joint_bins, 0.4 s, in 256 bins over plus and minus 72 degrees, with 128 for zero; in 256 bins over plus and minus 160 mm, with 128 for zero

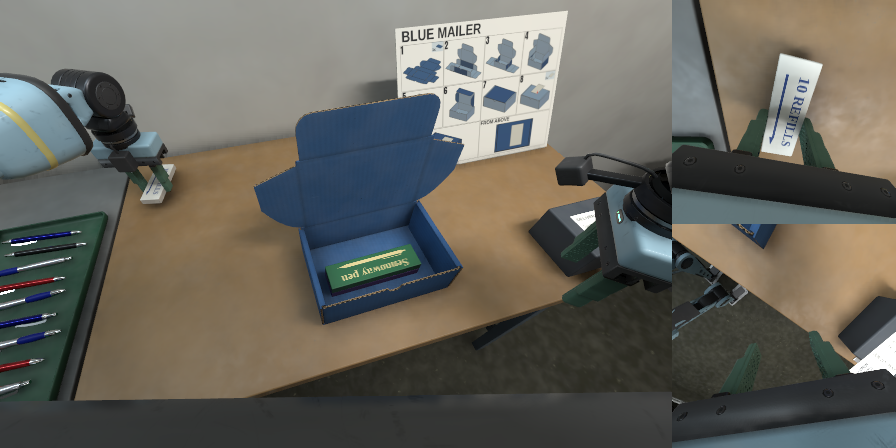R joints 131 76 -98 135 99 -93 -5, 352 -318 987, 0 1 -100, 90 -44 -1, 61. L joints 108 40 -88 53 87 -85 17, 638 396 878, -1 -1 -100, 5 -100 1, 39. Torso joints 417. Base. Head -1 52. Camera 184 -1 1317, 61 -1 -79, -1 -100 0

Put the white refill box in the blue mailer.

128 128 128 128 128 128 128 142 136 131 128 143 130 120 98 61 128 128 128 128 128 128
